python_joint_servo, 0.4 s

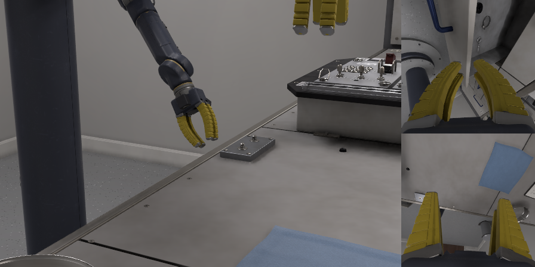R joints 80 64 -76 86 124 -116 72, 591 -530 1030, 0 0 -100, -20 -98 0, 110. L joints 0 61 -58 106 -163 19 132, 338 307 627, 43 -45 -78, 83 -14 54, 24. Camera 540 -1278 1103, -13 95 -27, 99 13 0
right.servo_j([1.390, 1.120, -1.319, 1.506, 2.161, -2.032, 1.252])
right.gripper.move(0.110)
left.servo_j([-0.005, 1.059, -1.013, 1.852, -2.849, 0.331, 2.297])
left.gripper.move(0.024)

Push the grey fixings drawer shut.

right.servo_j([1.391, 1.118, -1.320, 1.504, 2.162, -2.034, 1.253])
left.servo_j([-0.247, 0.938, -0.793, 1.715, -2.771, 0.057, 2.245])
left.gripper.move(0.023)
